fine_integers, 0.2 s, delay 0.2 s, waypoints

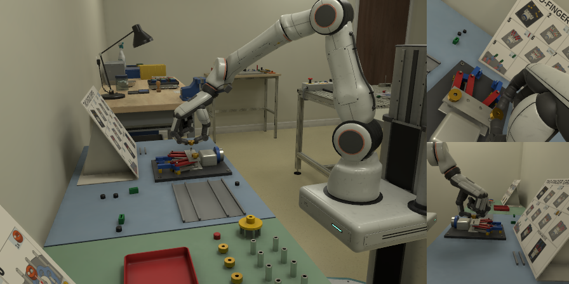R 476 -366 893, 1 5 -100, 100 -8 0, 7, tips 24 46 154, 25 85 156, 9 64 89, -14 61 79, -31 60 72. Base. Camera 765 870 1264, -28 -92 -28, -96 30 -2
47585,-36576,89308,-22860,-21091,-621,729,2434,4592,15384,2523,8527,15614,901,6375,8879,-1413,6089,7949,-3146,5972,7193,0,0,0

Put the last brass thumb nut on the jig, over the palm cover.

47598,-36563,89064,-22724,-21029,-667,0,2554,5719,14883,2693,7427,15010,903,6337,8899,-1452,6050,7971,-3094,5971,7181,-1,1,-1
